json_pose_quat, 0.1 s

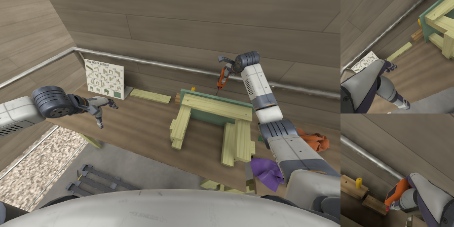R 740 -330 354, 12 9 -99, 96 -28 10, 38, tips 12 17 128, 20 69 129, -4 69 135, -10 43 56, -22 42 51. L 450 291 354, 0 0 -100, -97 25 0, 96, tips 15 12 123, 21 -106 124, 4 -107 125, -13 -107 121, -28 -104 102. Base. Head 0 52. Camera 126 -1 787, 62 0 -79, 0 -100 0
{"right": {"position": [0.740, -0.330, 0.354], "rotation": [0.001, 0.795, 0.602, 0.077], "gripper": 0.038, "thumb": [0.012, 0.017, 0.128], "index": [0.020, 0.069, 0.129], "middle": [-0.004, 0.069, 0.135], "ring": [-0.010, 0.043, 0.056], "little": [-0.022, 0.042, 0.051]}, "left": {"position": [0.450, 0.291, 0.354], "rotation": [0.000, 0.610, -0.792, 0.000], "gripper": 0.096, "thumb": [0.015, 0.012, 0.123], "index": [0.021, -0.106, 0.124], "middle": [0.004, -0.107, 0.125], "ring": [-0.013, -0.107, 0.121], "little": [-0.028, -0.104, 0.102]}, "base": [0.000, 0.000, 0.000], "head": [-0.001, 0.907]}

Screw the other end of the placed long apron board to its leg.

{"right": {"position": [0.756, -0.325, 0.298], "rotation": [-0.001, 0.816, 0.574, 0.075], "gripper": 0.022, "thumb": [0.013, 0.033, 0.127], "index": [0.020, 0.061, 0.127], "middle": [-0.001, 0.058, 0.133], "little": [-0.021, 0.041, 0.051]}, "left": {"position": [0.449, 0.291, 0.354], "gripper": 0.095, "thumb": [0.015, 0.013, 0.122], "little": [-0.028, -0.105, 0.102]}, "head": [-0.003, 0.907]}
